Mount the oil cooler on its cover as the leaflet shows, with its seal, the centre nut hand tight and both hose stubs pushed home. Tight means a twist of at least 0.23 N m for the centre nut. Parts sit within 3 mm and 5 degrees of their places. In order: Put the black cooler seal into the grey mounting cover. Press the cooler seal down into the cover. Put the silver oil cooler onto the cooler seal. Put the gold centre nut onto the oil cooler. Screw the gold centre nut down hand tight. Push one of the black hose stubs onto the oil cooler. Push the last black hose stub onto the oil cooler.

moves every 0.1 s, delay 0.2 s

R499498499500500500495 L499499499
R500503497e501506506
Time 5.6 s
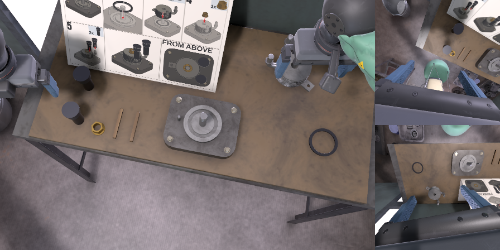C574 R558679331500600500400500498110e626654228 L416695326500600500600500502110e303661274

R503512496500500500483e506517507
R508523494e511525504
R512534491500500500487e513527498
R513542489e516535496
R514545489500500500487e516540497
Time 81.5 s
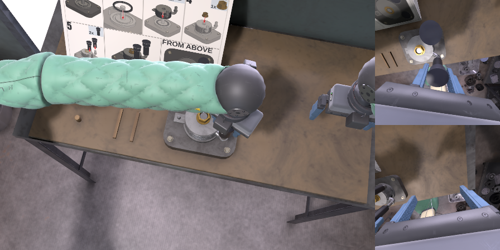C574 R582708316500600500598499481106e643691213 L521714314500600500582500443042e396674314

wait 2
L499498499
hold
L499502499
L499506499
L499507499
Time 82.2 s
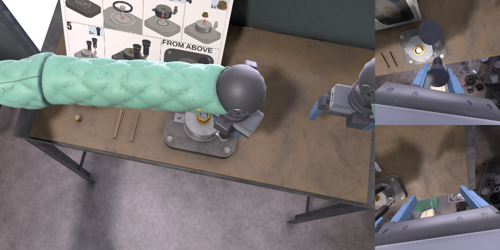C574 R582708316500600500598500481106e643692213 L522714314500600500582500443042e396674314

L499507499
L499509499
L499511499
L499512499
L499511499
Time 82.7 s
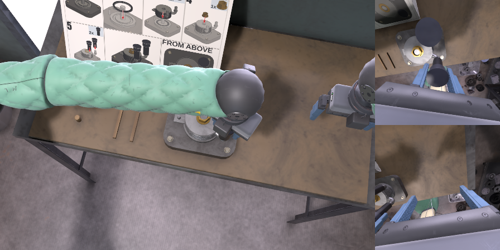C574 R582708316500600500598500481106e643692213 L522720314500600500582500443042e396676315

L499510499
L499511499
L499512499
L499511499
L499507499
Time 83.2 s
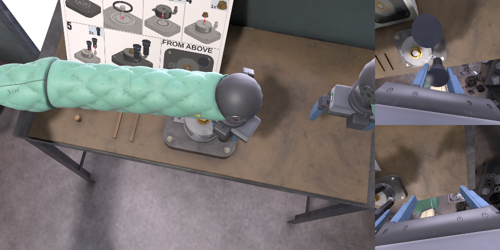C574 R582708316500600500598500481106e643691213 L522723314500600501582500443042e396678316

L498502499
L498499499
L498496499
hold
hold
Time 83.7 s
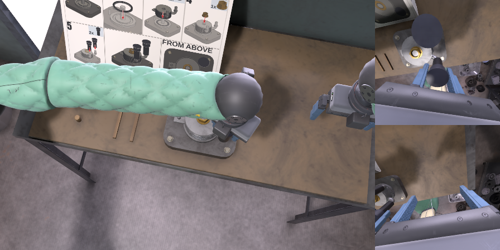C574 R582708316500600500598500481106e643692213 L522723314500600500582500443042e396679316

L499497499
L499498499500500500516
hold
hold
hold
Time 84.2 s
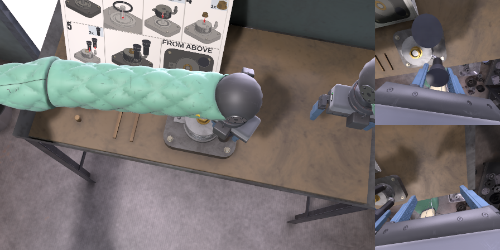C574 R582708316500600500598500481106e643691213 L522723314500600500582500443055e396678316

L499497498
L499486498
L498474498
L493462497e501483495
L485457495e493480494
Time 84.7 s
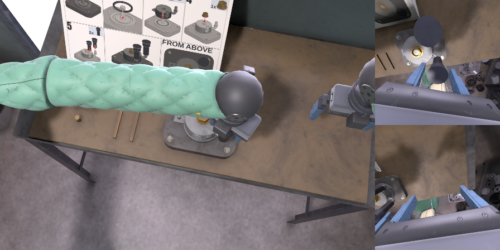C574 R582708316500600500598500481106e643692213 L522719314500600500582500443058e396677316

L470463490e479486496
L456478486e466495498
L449488485e459500498
L449493485e458504498
L450495484e458503496
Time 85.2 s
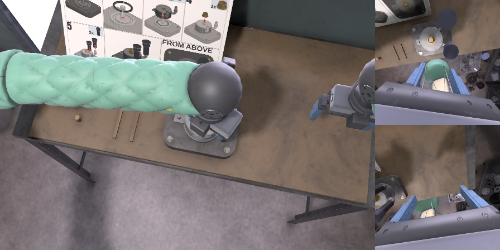C574 R582708316500600500598500481106e643691213 L507703309500600501582500443058e385668313

L451495484
L458496486
L466497489
L476497492
L485498494
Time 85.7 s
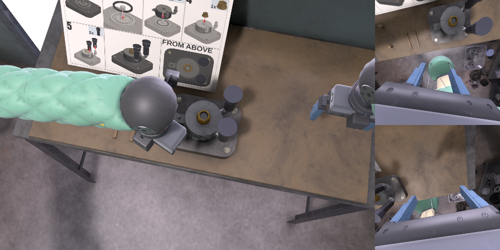C574 R582708316500600500598500481106e643692213 L483700302500600501582500443058e361669309

L493499497
hold
hold
hold
hold
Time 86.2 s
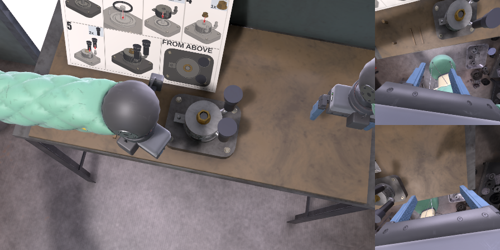C574 R582708316500600500598500481106e643692213 L478700300500600500582500443058e354670308

hold
hold
hold
hold
hold
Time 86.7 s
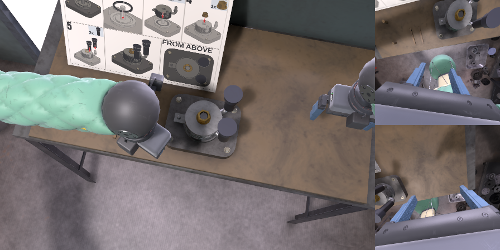C574 R582708316500600500598500481106e643692213 L478700300500600500582500443058e354670308

done
